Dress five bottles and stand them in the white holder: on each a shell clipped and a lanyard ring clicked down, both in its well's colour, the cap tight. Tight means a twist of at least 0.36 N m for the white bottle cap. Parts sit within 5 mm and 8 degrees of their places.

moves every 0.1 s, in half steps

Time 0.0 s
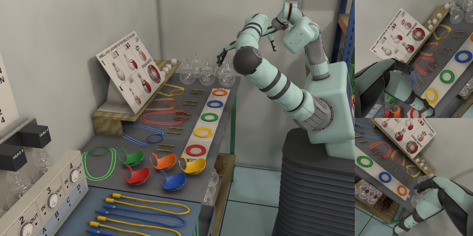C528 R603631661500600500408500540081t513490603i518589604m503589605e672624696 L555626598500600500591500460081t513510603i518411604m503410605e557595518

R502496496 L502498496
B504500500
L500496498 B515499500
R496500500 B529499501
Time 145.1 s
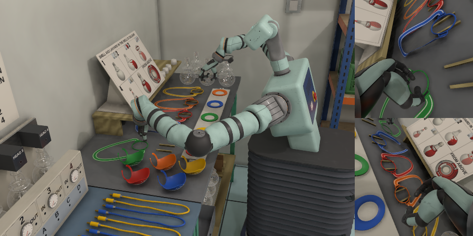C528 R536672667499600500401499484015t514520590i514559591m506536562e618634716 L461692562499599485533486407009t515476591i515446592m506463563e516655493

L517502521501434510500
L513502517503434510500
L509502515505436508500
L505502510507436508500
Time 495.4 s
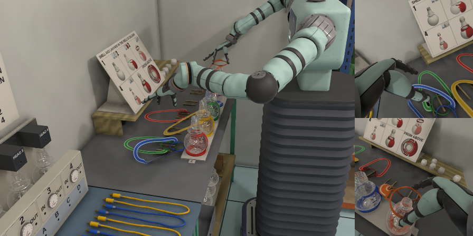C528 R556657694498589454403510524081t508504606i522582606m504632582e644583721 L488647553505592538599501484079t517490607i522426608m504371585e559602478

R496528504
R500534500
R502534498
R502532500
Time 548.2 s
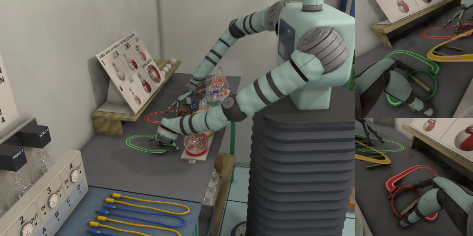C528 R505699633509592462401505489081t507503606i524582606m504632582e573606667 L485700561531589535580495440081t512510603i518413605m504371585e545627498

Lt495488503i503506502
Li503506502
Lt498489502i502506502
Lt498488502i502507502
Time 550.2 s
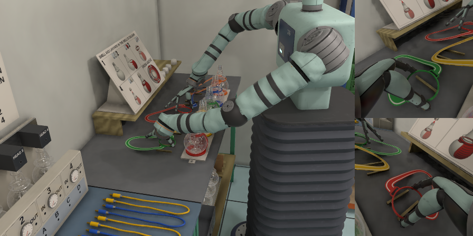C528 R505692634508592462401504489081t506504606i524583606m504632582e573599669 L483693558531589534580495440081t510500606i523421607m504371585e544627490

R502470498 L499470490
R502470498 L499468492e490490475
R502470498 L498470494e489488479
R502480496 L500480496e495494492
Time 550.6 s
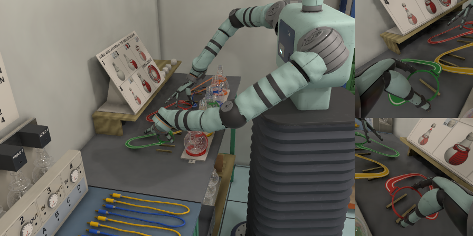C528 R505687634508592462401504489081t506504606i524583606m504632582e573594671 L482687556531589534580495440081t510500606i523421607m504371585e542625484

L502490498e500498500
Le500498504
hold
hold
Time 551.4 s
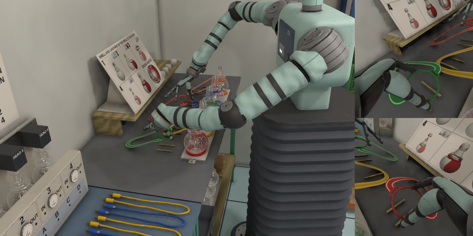C528 R506678633508592462401504489081t506504606i524583606m504632582e573586672 L482682555531589534580495440081t510500606i523421607m504371585e541623481

R504432492 L501468490
R506428492 L501466490
R507426490 L501462488
R505426490 L501458488
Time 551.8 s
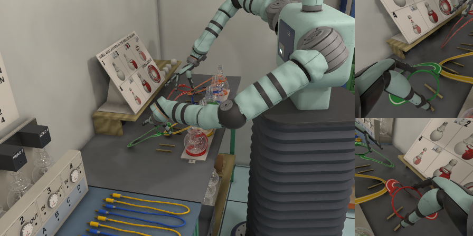C528 R506663632508592462401504490081t506504606i524583606m504632582e574572672 L481675553531589534580495440081t510500606i523421607m504371585e540621476

R505426490 L499456488
R505428490500498500500 L499456488
R503434488500490498500 L501454488
R501440486502482496500 L499454488
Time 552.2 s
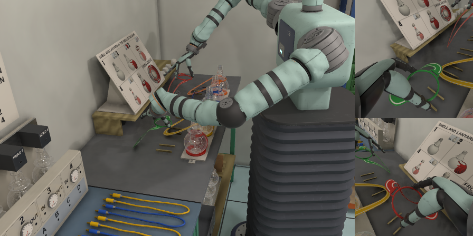C528 R507648630510592463401505485081t506504606i524583606m504632582e578562672 L481666551531589534580495440081t510500606i523421607m504371585e538617471

R495450480506482494500 L499454488
R488458471510486495500e475472482 L499454486
R486468463510490495500e465472478 L497458480
R487476459510494495500t504505501e467482480 L498462474
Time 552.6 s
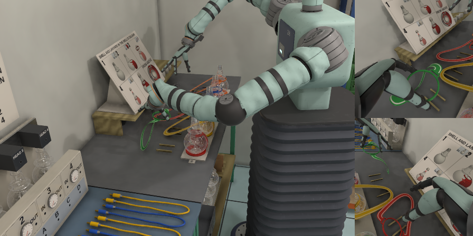C528 R504640624518594471404511476079t507513607i523576608m504632582e575556669 L480656547531589534580495440081t510500606i523421607m504371585e537613467

R489484457510498497500e465490480 L500470466
R508500506498502502500e506506504 L504504506
Re517508511 L505514522
R509502515496500502500
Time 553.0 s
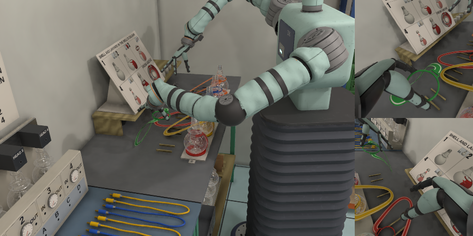C528 R504640624517594471403510476078t510514607i523576608m504632582e574556669 L480656547531589534580495440081t510500606i523421607m504371585e537612466

hold
R500496496
hold
hold
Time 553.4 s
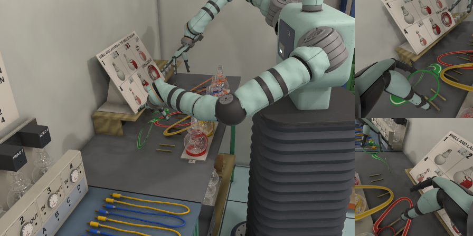C528 R504640624517594470404510476078t510514607i523576608m504632582e574556669 L480657548531589534580495440081t510499606i523421607m504371585e537612466

hold
hold
hold
hold
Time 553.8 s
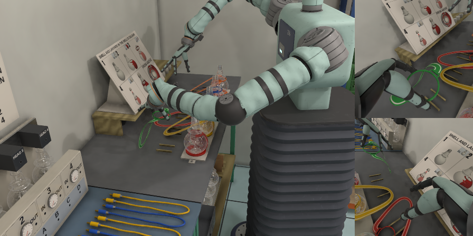C528 R504640624517594470404510476078t510514607i523576608m504632582e574556669 L480656548531589534580495440081t510499606i523421607m504371585e537612466

hold
hold
hold
hold
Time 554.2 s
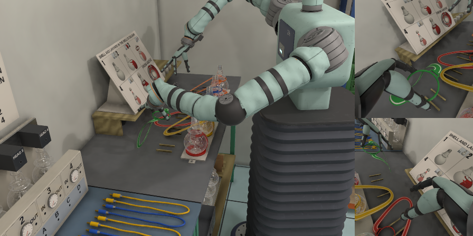C528 R504640624518594470404510476078t510514607i523576608m504632582e574556669 L480657548531589534580495440081t510499606i523421607m504371585e537612466

hold
hold
hold
hold
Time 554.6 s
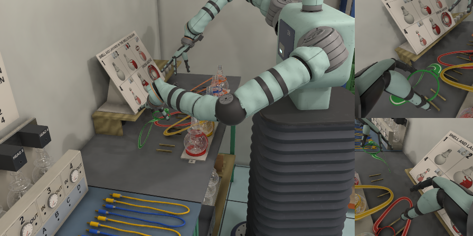C528 R504640624517594470404510476078t510514607i523576608m504632582e574556669 L480656548531589534580495440081t510499606i523421607m504371585e537612466

hold
hold
hold
hold
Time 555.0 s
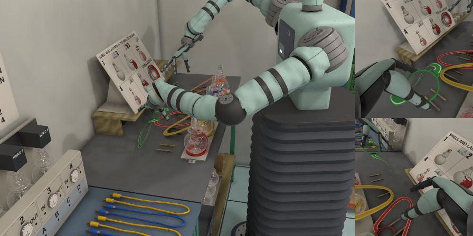C528 R504640624517594470404510476078t510514607i523576608m504632582e574556669 L480657548531589534580495440081t510499606i523421607m504371585e537612466

hold
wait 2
Re504516506
Re509530513
Re513534515
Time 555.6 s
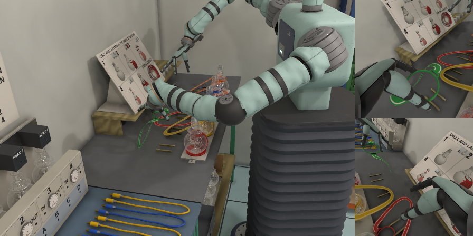C528 R504640624518594470404510476078t510514607i523576608m504632582e576559670 L480657548531589534580495440081t510499606i523421607m504371585e537612466

Re511534513
Re513534513
Re509538511
Re507534508
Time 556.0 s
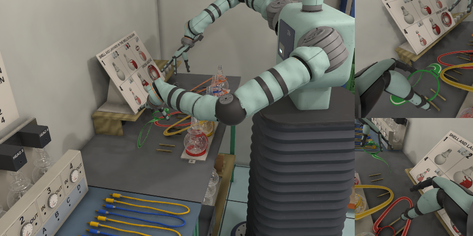C528 R504640624518594470404510476078t510514607i523576608m504632582e579566673 L480656548531589534580495440081t510499606i523421607m504371585e537612466

Re509536509
Re509540509
Re509542509
R502496498e510542505 Le500502504
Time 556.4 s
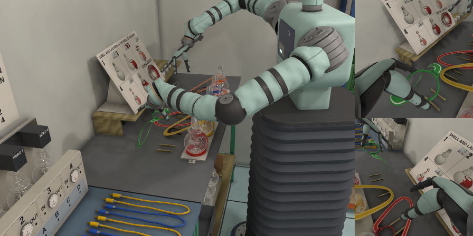C528 R504640624518594470404510476078t510514607i523576608m504632582e582574675 L480656548531589534580495440081t510499606i523421607m504371585e537612466

Re506546502
hold
hold
hold
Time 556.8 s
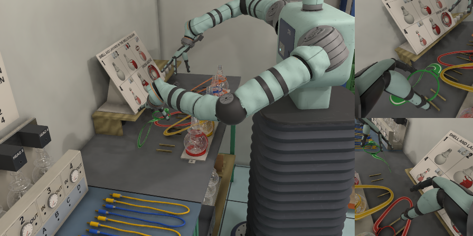C528 R504640624518594470404510476078t510514607i523576608m504632582e583580676 L480656548531589534580495440081t510499606i523421607m504371585e537612467

hold
hold
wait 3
Rt504491500i498507499
hold
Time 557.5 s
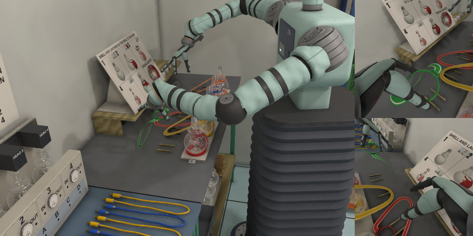C528 R504640624517594470404510476079t511513607i522577608m504632582e583580676 L480656548531589534580495440081t510499606i523421607m504371585e537612467

Rt504491500i498507499
Rt501490499i497506498
Rt500492499i497506498
Ri497504499
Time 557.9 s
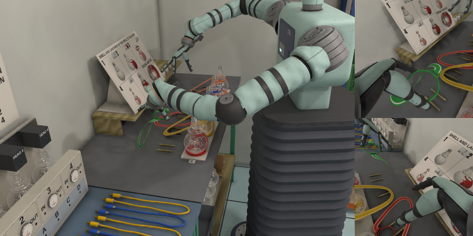C528 R504640624517594470404510476081t514502607i519583606m504632582e583580676 L480657548531589534580495440081t510499606i523421607m504371585e537612467

Rt499493498i499503499
Ri500504499
Rt499495499
Rt499496499
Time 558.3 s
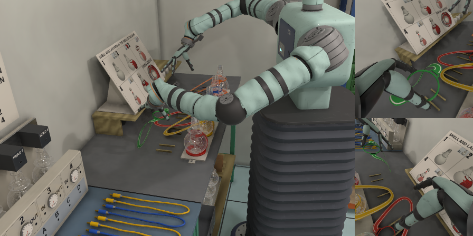C528 R504640624518594470404510476081t513495605i518588605m504632582e583580676 L480657548531589534580495440081t510499606i523421607m504371585e537612467

Rt500496499
Rt500496499
R504500498500498500500
R512520503498484500500
R518542505496472500500
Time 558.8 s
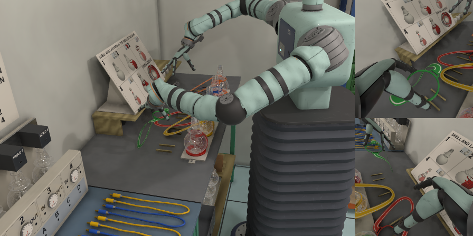C528 R505643624519594471405510470081t513490603i518588605m504632582e583581676 L480656548531589534580495440081t510499606i523421607m504371585e537612467

R520552507496466500500
R522554507496464502500
R522552507494464502500
R522552505494464500500
